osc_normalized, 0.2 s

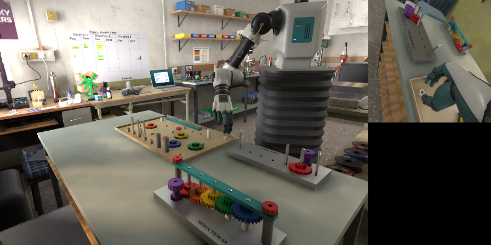R 403 -336 867, 0 0 -100, 99 12 0, 24, tips 15 27 124, 23 66 126, 6 67 125, -10 40 66, -21 39 59. Base. Camera 1259 -332 1160, -93 -19 -30, -20 98 -3

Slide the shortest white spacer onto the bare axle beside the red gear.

[-0.002, -0.002, -0.008, 0.003, 0.001, 0.105, 0.50, 0.000, 0.000, 0.000, 0.000, 0.000, 0.000, 0.000, 0.000, 0.000, 0.000, 0.000, 0.000, 0.000, 0.000, 0.000, 0.000, 0.000, 0.000]
